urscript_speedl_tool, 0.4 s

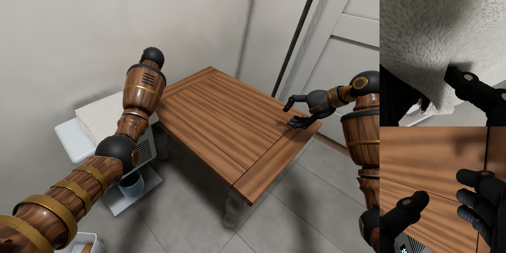R 371 469 519, -38 82 43, 55 57 -61, 29, tips 0 -24 145, 23 23 146, 0 22 146, -23 23 146. L -228 501 629, -45 88 13, -85 -39 -35, 11, tips 0 10 138, 23 -22 145, 0 -19 145, -23 -15 143. Head 3 46. Camera 1016, 0 72 70, 100 0 0

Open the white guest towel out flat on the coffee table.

speedl(in_tool([-0.001, -0.001, 0.001, 0.00, 0.00, 0.00]), a=5) # right
rq_move(195) # right
set_thumb([0.000, 0.000, 0.000]) # right
set_index([0.000, 0.000, 0.000]) # right
set_middle([0.000, 0.000, 0.000]) # right
set_ring([0.000, 0.000, 0.000]) # right
speedl(in_tool([-0.005, -0.003, -0.014, 0.00, 0.00, 0.00]), a=5) # left
rq_move(255) # left
set_thumb([0.000, -0.008, -0.002]) # left
set_index([0.000, 0.008, -0.002]) # left
set_middle([0.000, 0.013, -0.002]) # left
set_ring([0.000, 0.012, -0.003]) # left
set_head([0.00, 0.00])
